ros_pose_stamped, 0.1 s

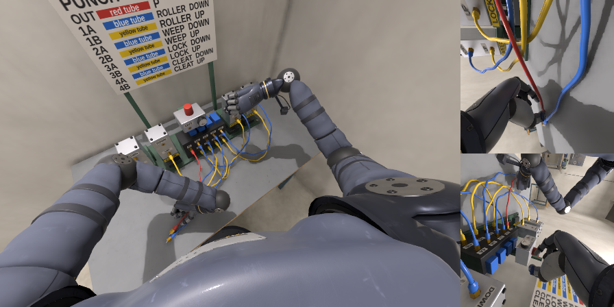R 564 -159 290, 68 53 -50, -61 79 0, 12, tips 15 28 124, 15 66 125, 7 44 75, -10 40 66, -21 39 60. L 274 145 27, -41 65 -64, -85 -53 0, 11, tips 15 -28 124, 15 -65 125, 7 -43 74, -10 -40 66, -21 -39 59. Base. Camera 116 -21 700, 50 -16 -85, -30 -95 0
right_pose: {position: {x: 0.5636, y: -0.1588, z: 0.2898}, orientation: {x: -0.280, y: 0.820, z: 0.161, w: 0.472}}
right_gripper: {position: 0.0117}
right_thumb: {thumb_x: 0.0149, thumb_y: 0.0279, thumb_z: 0.1243}
right_index: {index_x: 0.0153, index_y: 0.0657, index_z: 0.1251}
right_middle: {middle_x: 0.0067, middle_y: 0.0436, middle_z: 0.0745}
right_ring: {ring_x: -0.0096, ring_y: 0.0399, ring_z: 0.0657}
right_little: {little_x: -0.0209, little_y: 0.0387, little_z: 0.0595}
left_pose: {position: {x: 0.2737, y: 0.1451, z: 0.0267}, orientation: {x: -0.792, y: 0.438, z: 0.372, w: 0.206}}
left_gripper: {position: 0.0112}
left_thumb: {thumb_x: 0.0149, thumb_y: -0.0281, thumb_z: 0.1239}
left_index: {index_x: 0.0152, index_y: -0.0651, index_z: 0.1249}
left_middle: {middle_x: 0.0067, middle_y: -0.0435, middle_z: 0.0737}
left_ring: {ring_x: -0.0100, ring_y: -0.0402, ring_z: 0.0661}
left_little: {little_x: -0.0215, little_y: -0.0389, little_z: 0.0595}
base: {forward: 0.0000, left: 0.0000, turn_left: 0.000}

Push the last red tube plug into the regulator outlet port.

right_pose: {position: {x: 0.5637, y: -0.1589, z: 0.2895}, orientation: {x: -0.280, y: 0.820, z: 0.161, w: 0.472}}
right_gripper: {position: 0.0113}
right_thumb: {thumb_x: 0.0155, thumb_y: 0.0277, thumb_z: 0.1242}
right_index: {index_x: 0.0154, index_y: 0.0659, index_z: 0.1255}
right_middle: {middle_x: 0.0066, middle_y: 0.0436, middle_z: 0.0747}
right_ring: {ring_x: -0.0096, ring_y: 0.0398, ring_z: 0.0656}
right_little: {little_x: -0.0207, little_y: 0.0386, little_z: 0.0595}
left_pose: {position: {x: 0.2701, y: 0.1500, z: 0.0176}, orientation: {x: -0.792, y: 0.439, z: 0.371, w: 0.207}}
left_gripper: {position: 0.0109}
left_thumb: {thumb_x: 0.0148, thumb_y: -0.0282, thumb_z: 0.1239}
left_index: {index_x: 0.0159, index_y: -0.0645, index_z: 0.1252}
left_middle: {middle_x: 0.0066, middle_y: -0.0436, middle_z: 0.0739}
left_ring: {ring_x: -0.0101, ring_y: -0.0402, ring_z: 0.0662}
left_little: {little_x: -0.0209, little_y: -0.0397, little_z: 0.0587}
